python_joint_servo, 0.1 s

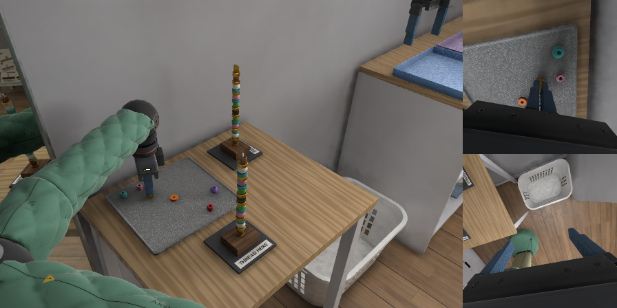R joints -9 122 27 113 -55 91 -146, 594 -441 363, 0 0 -100, 0 -100 0, 110. L joints 100 44 -105 95 96 -82 121, 837 234 32, 0 1 -100, 94 -33 0, 4. Torso joints 482. Base. Camera 106 528 712, 64 -49 -60, -60 -80 1
right.servo_j([-0.161, 2.136, 0.476, 1.967, -0.954, 1.582, -2.555])
right.gripper.move(0.110)
left.servo_j([1.744, 0.760, -1.827, 1.656, 1.678, -1.425, 2.104])
left.gripper.move(0.004)
torso.move(0.482)
base.move(0.000, 0.000, 0.000)

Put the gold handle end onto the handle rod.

left.servo_j([1.745, 0.759, -1.827, 1.655, 1.679, -1.426, 2.104])
left.gripper.move(0.005)
